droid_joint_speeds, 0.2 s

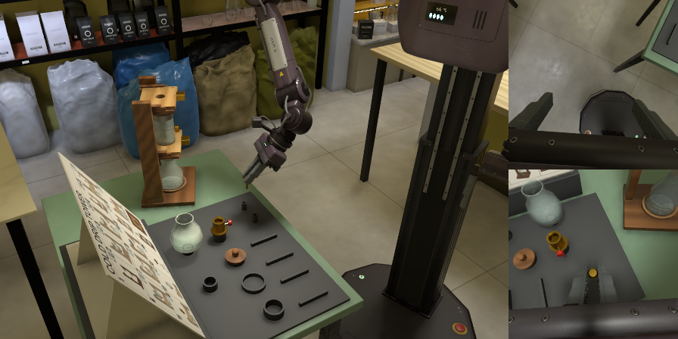R joints 43 71 -117 108 22 -58 115, 340 -395 132, 51 -38 -77, -60 -80 0, 12. L joints -55 23 -14 144 19 -67 8, 255 199 255, 34 -1 -94, 0 -100 1, 110. Torso joints 898. Base. Camera 1144 289 866, -64 -53 -56, -63 77 0

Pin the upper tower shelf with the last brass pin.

[0.12, 0.77, 0.14, 0.56, -0.20, 0.16, -0.15, 1.00, 0.00, -0.01, 0.01, 0.00, -0.01, 0.00, 0.00, 0.00, 0.000, 0.000, 0.000, 0.00]
